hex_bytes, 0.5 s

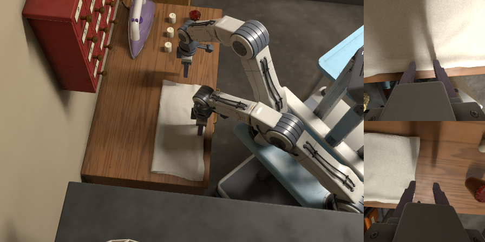R 50 1368 883, 0 100 0, 11 0 99, 36. L 105 1412 647, 0 100 0, 10 0 99, 36. Camera 1440, 2 90 43, 100 -2 0

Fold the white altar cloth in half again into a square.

8008008008008008008CF7FC8068378008008008E7
